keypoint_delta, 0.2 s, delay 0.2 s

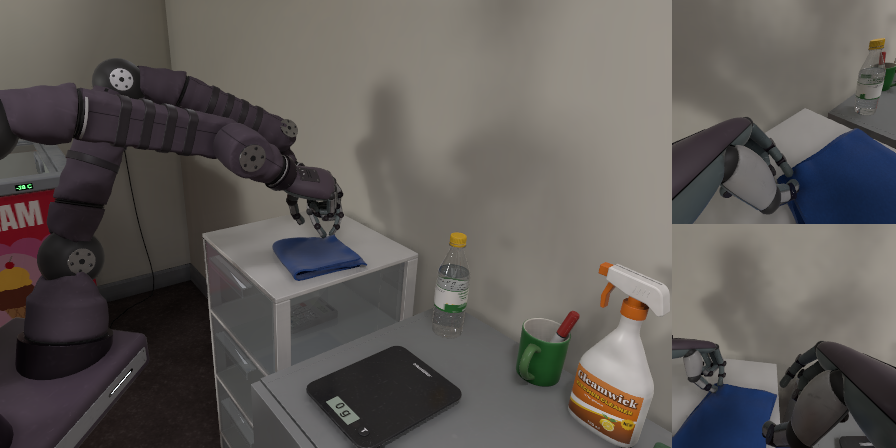R -33 364 944, 8 88 47, 94 -22 24, 30, tips 15 10 140, 15 75 141, 7 35 80, -9 32 70, -22 31 63. L -10 480 1126, 17 92 -34, -95 6 -30, 0, tips 15 -32 140, 15 -52 140, 7 -35 80, -9 -32 70, -22 -32 63. Camera 509, 1 38 93, 100 -2 0

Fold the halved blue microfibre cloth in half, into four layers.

R500500500495501499504499501t500500500i500500500m500500499r500500500l500500500 L499448506490500499500499499t500505499i500494500m500500500r500500500l500500500
